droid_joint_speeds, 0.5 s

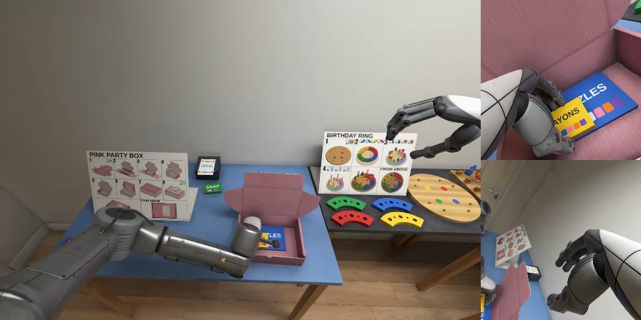R joints 91 116 -105 119 -8 36 92, 487 -353 1329, 27 39 -88, 50 72 47, 48, tips 13 19 134, 25 83 135, 7 83 135, -11 84 131. L joints 51 20 -98 93 8 -67 110, 534 -67 829, -1 -12 -99, -100 7 1, 53, tips 13 -14 134, 25 -83 135, 7 -83 135, -11 -83 131. Torso joints 885. Base. Head 0 41. Camera 139 -3 1591, 75 0 -66, 0 -100 0

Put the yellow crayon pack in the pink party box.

[0.00, 0.00, 0.00, 0.00, 0.00, 0.00, 0.00, 0.54, 0.000, 0.000, 0.000, 0.000, 0.000, 0.000, 0.000, 0.000, 0.000, 0.000, 0.000, 0.000, 0.00, 0.00, 0.00, 0.00, 0.00, 0.00, 0.00, 0.40, -0.001, 0.031, 0.002, 0.000, -0.023, 0.000, 0.000, -0.017, 0.000, 0.000, -0.017, 0.000, 0.000, 0.000, 0.000, 0.000, 0.00, 0.00]
